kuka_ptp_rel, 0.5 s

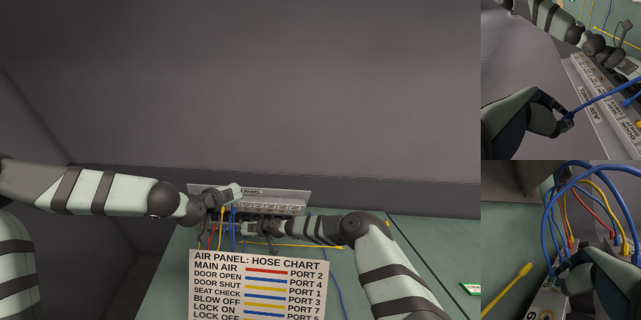R joints 91 9 34 75 -16 -4 -112, 556 30 895, 44 15 -88, -8 99 12, 1, tips 14 30 104, 14 49 105, 5 38 53, -9 36 47. L joints 140 35 47 132 24 35 -91, 512 81 1194, 75 17 -63, -33 93 -14, 3, tips 13 -28 104, 13 -49 105, 6 -38 53, -8 -36 47. Torso joints 847. Base. Camera 142 10 1597, 81 9 -58, 11 -99 0

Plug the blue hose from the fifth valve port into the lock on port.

R: PTP_REL {A1 -0.45, A2 -0.31, A3 0.02, A4 -1.62, A5 -0.06, A6 -1.04, A7 0.33}
R: GRIP(0.0)
L: PTP_REL {A1 -0.07, A2 -0.02, A3 -0.01, A4 -0.11, A5 -0.06, A6 -0.05, A7 -0.08}
L: GRIP(0.0)
